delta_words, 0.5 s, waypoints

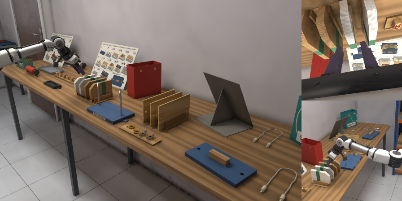R -422 385 1446, 38 85 37, -71 2 70, 37. Base. Camera 550, 0 37 93, 100 1 0

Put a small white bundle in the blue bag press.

R right 46 down 41 away 41 tipaway 1 tipleft 1 B500500500
